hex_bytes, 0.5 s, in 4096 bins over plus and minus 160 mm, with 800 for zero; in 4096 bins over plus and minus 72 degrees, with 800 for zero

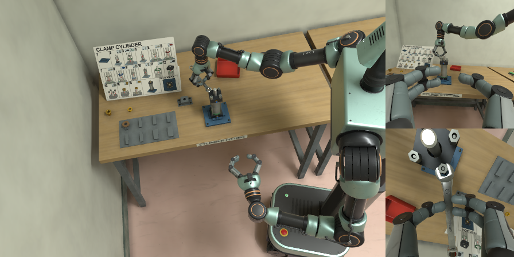R -69 1280 1097, -5 100 -3, -84 -6 -54, 9, tips 0 -15 130, 12 11 132, -12 11 129. L 92 1237 662, -16 -11 98, 99 0 16, 29, tips 0 24 129, 12 -23 131, -12 -23 131. Base. Camera 2317, -7 84 54, 100 9 0

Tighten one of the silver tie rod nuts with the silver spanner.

80B78075F8038168E0FFF800800800800800800800800800800800800800800800C52800800800800800800800800800800800800
